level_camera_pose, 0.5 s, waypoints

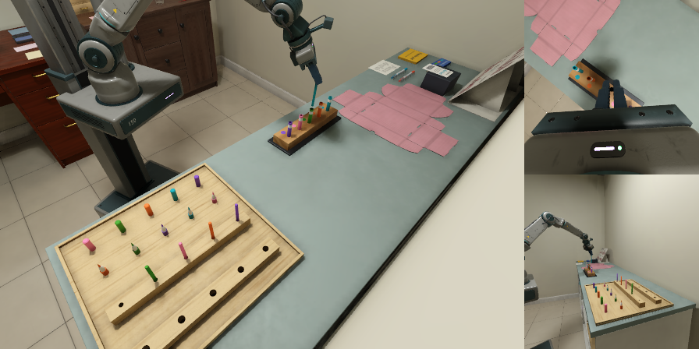R 185 425 808, 51 86 -4, -8 0 -100, 6. Camera 657, 1 73 68, 100 -2 0
R546606452551586496492500400006

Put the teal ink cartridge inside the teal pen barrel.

R567611481552586501502500400000
